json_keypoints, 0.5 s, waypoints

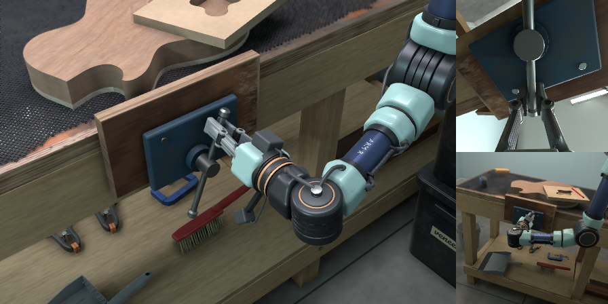R 353 9 866, 49 -87 -1, 81 45 37, 10. Base. Camera 415 701 1414, -8 -75 -65, -99 12 -1
{"arm": {"points": [295.0, 113.6, 866.4, 341.3, 2.1, 860.1, 365.6, 15.5, 871.1]}, "base": [0.0, 0.0, 0.000]}

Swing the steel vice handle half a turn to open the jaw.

{"arm": {"points": [337.0, 137.7, 865.7, 388.1, 28.7, 869.0, 405.5, 38.7, 862.2]}, "base": [-0.1, -0.5, 0.000]}
